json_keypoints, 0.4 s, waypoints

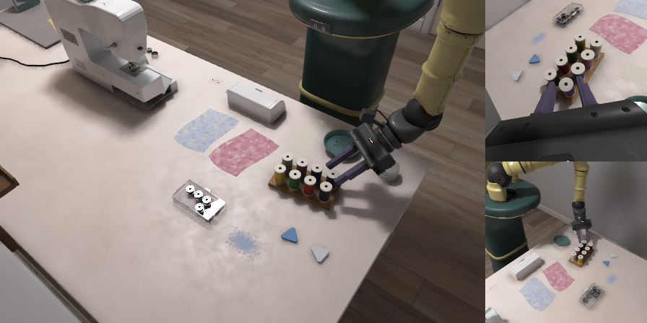R 423 234 814, 62 -49 -61, -62 -79 0, 39. Camera 992 435 1514, -50 -43 -75, -61 79 -4
{"arm": {"points": [347.8, 292.5, 887.6, 441.0, 257.5, 814.3, 404.5, 210.8, 814.2]}}

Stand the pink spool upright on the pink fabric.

{"arm": {"points": [358.9, 260.8, 921.2, 448.3, 224.0, 844.5, 411.6, 179.9, 844.3]}}
